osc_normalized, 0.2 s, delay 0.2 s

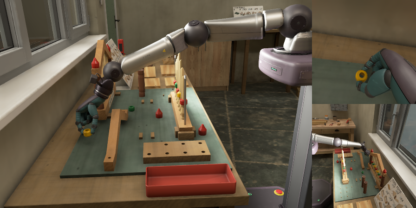R 817 73 72, -4 44 -90, 95 -26 -17, 12, tips 15 29 124, 15 67 125, 6 44 66, -10 42 59, -21 40 53. Base. Camera 583 987 510, -2 -94 -35, -100 3 -3

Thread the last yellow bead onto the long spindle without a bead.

[-0.173, -0.150, 0.199, -0.002, -0.005, -0.138, 1.00, -0.002, 0.011, 0.000, 0.003, -0.009, -0.001, 0.000, 0.000, 0.000, 0.000, 0.000, 0.000, 0.000, 0.000, 0.000, 0.000, 0.000, 0.000]
